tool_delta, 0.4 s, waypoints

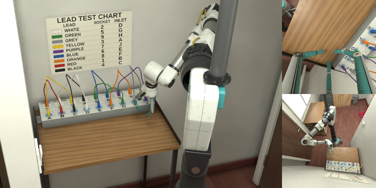R 62 1180 1621, -9 95 29, -33 -30 89, 44, tips 0 -29 200, 24 14 200, -24 14 199. Base. Camera 2116, 2 56 83, 100 -3 0

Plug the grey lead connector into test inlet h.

done
